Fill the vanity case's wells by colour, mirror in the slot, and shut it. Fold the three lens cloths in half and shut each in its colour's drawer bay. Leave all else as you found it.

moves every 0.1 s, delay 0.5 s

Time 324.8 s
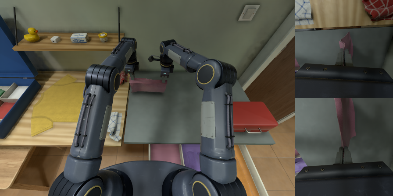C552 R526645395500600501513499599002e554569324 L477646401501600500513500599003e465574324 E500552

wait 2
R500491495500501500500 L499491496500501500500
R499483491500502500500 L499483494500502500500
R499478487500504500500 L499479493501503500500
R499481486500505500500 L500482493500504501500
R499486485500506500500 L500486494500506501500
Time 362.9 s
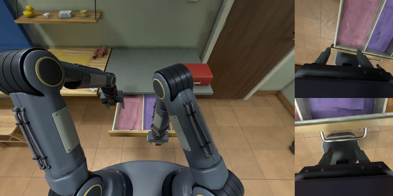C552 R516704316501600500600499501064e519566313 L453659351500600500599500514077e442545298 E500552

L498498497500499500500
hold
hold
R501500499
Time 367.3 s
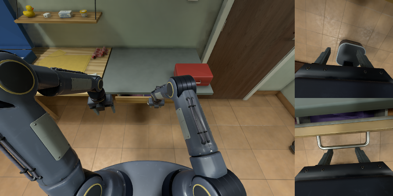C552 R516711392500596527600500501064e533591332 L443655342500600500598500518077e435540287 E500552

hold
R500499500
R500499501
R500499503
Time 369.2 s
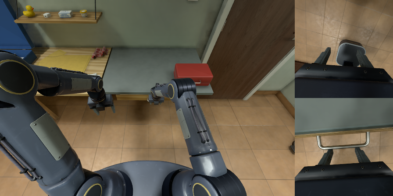C552 R516711399500596527600499501064e535596333 L443655342500600500598500518077e435540287 E500552

hold
hold
R501499499
hold
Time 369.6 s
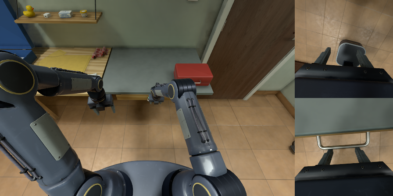C552 R516711400500596527600499501064e535597334 L443655342500600500598500518077e435540288 E500552

hold
R502496490
R503492479499501501500
R505489466
R507486460498500500540 L501499499500500500533
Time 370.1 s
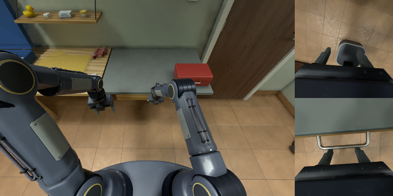C552 R516711399500596527600500501064e535597334 L443655342500600500598500518077e435540287 E500552

R511482459496500500540
R514478464495500500540
R519474467495500500540
R522472469495500500540
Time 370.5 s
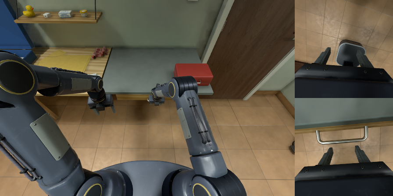C552 R517709392499596527600500500064e535590331 L443655342500600500598500518077e435540287 E500552

R523469471495500500532
R523469472494500500500
R524468472494500500500
R524468472494500500500
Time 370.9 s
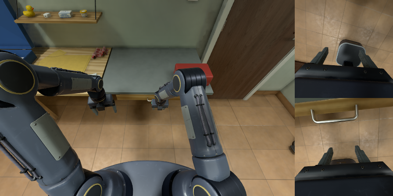C552 R523700377500598522600500500078e538576326 L444655342500600500598500518105e435540287 E500552

R523468472495500500500
R523469472495500500500
R523469471495500500500
R523469471494500500500
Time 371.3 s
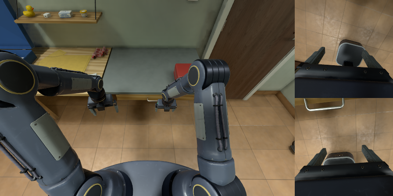C552 R531689367500599515600500500109e546566321 L444655342500600500598500518110e435540287 E500552

R521472474495500500500
R518476479496500500500
R514481484496500500500
R509487488
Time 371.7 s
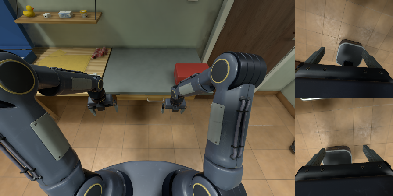C552 R542674355499600508600501500110e559552308 L444655342500600500598500518110e435540288 E500552

R504493493
hold
hold
hold
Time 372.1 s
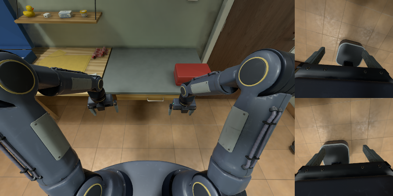C552 R549665347499600503600501500110e565546300 L444655342500600500598500518110e435540288 E500552

hold
hold
L499500498
hold
hold
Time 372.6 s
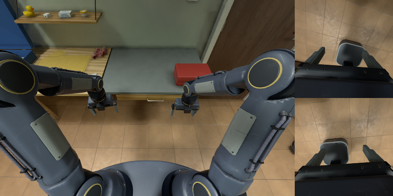C552 R550663345499600501600501500110e567544296 L444655342500600500598500518110e435540288 E500552

hold
hold
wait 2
L500499499
hold
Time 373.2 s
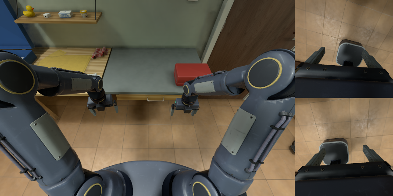C552 R550663345499600501600501500110e567544296 L443655342500600500598500518110e435540288 E500552

hold
hold
hold
hold
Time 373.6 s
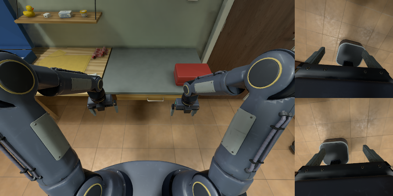C552 R550663345499600501600501500110e567544296 L443655342500600500598500518110e435540288 E500552

hold
hold
hold
hold
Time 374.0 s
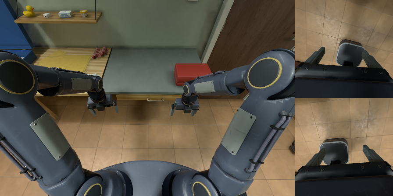C552 R550663345499600501600501500110e567544296 L443655342500600500598500518110e435540288 E500552

done
